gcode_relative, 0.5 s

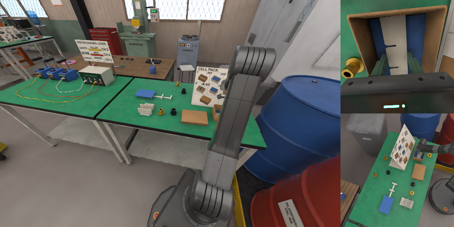R 620 87 30, 0 0 -100, 90 43 0, 45. Base. Camera -101 51 602, 58 44 -68, 60 -80 0

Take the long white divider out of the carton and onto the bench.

G91 G1 X0.1 Y-0.3 Z42.7 A-0.1 B0.2 C0.0 S40.5
